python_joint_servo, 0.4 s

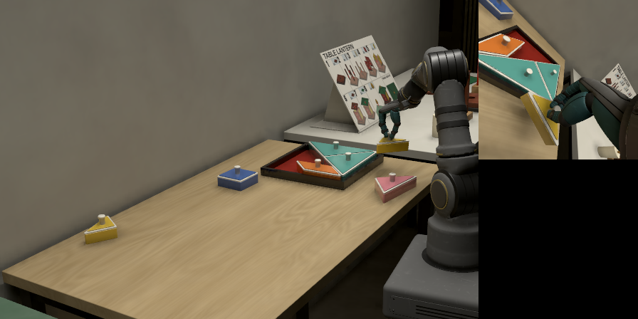R joints 45 15 -24 97 46 45 -69, 330 -409 913, 4 -7 -100, 91 -41 6, 6, tips 13 28 104, 17 45 104, 4 48 106. Torso joints 404. Base. Camera -189 1501 1497, 44 -84 -31, -89 -45 -4
arm.servo_j([0.789, 0.261, -0.422, 1.685, 0.796, 0.785, -1.211])
arm.gripper.move(0.006)
arm.move_thumb(0.013, 0.028, 0.104)
arm.move_index(0.017, 0.045, 0.104)
arm.move_middle(0.004, 0.048, 0.106)
torso.move(0.404)
base.move(0.000, 0.000, 0.000)

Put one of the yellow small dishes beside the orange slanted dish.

arm.servo_j([0.543, 0.233, -0.484, 1.719, 0.516, 0.565, -0.672])
arm.gripper.move(0.000)
arm.move_thumb(0.013, 0.036, 0.101)
arm.move_index(0.017, 0.041, 0.103)
arm.move_middle(0.004, 0.043, 0.104)
